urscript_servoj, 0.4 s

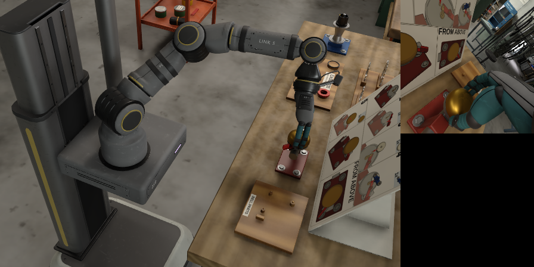R joints -66 56 -78 66 18 88 82, 519 128 100, 0 0 -100, 17 -99 1, 51, tips 13 8 105, 19 72 106, 3 72 106. Torso joints 427. Base. Camera 561 -701 855, -26 67 -70, 92 40 4
servoj([-1.1494, 0.9813, -1.3547, 1.1494, 0.3065, 1.5435, 1.4309])
rq_move(92)
set_thumb([0.013, 0.008, 0.105])
set_index([0.019, 0.072, 0.106])
set_middle([0.003, 0.072, 0.106])
set_torso([0.427])
set_base([0.000, 0.000, 0.0000])

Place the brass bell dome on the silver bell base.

servoj([-1.2467, 0.8956, -1.3689, 1.2801, 0.2559, 1.3815, 1.2662])
rq_move(91)
set_thumb([0.013, 0.007, 0.105])
set_index([0.019, 0.073, 0.106])
set_middle([0.003, 0.073, 0.106])
set_base([0.000, 0.000, -0.0001])
